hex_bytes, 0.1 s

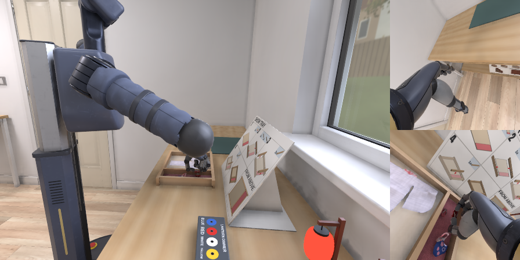R 17 370 755, 1 100 -6, 100 -1 -4, 10, tips 17 29 106, 18 63 107, 6 45 64, -10 42 58, -22 41 52. L -333 244 1314, 0 100 0, -77 0 -64, 96, tips 15 12 123, 21 -106 124, 4 -106 126, -12 -107 122, -28 -104 103. Base. Camera 408, 0 24 97, 100 -2 0

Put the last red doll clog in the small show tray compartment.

7F880181B800800800EE7800800800800800800800800800800800800800800800800800800800800800000800800800800800800800800800800800800800800800800800800
